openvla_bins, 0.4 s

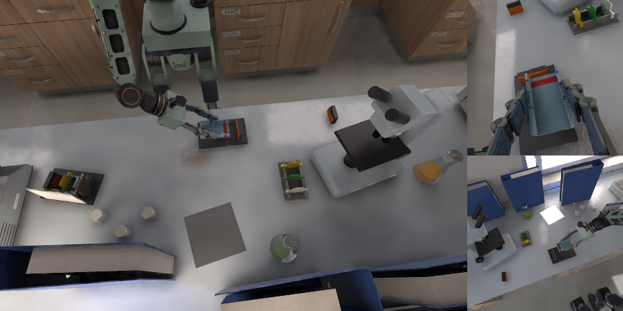R -73 -101 865, 76 24 61, 8 90 -44, 57. Base. Camera 831, -1 -44 -90

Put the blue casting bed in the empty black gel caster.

147 118 145 128 127 122 88 128 128 128
